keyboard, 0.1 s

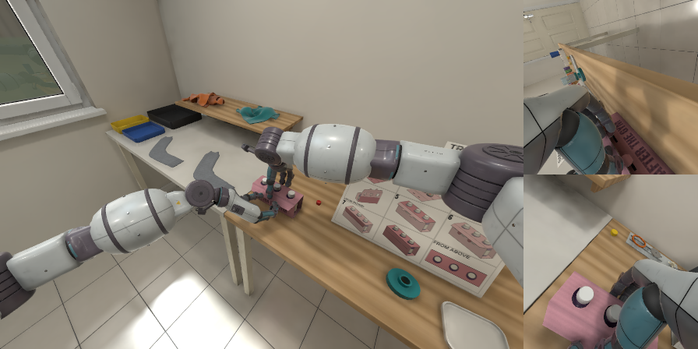R 61 505 555, -9 99 -12, 60 16 78, 72, tips 21 12 154, 30 104 155, 6 104 154. L 15 516 497, 59 34 73, -70 -24 68, 42, tips 21 -27 153, 30 -89 155, 5 -89 154. Base. Head 9 38. Camera 583, 0 61 79, 100 0 0

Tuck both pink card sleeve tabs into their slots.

R> x16 L> d1 w2
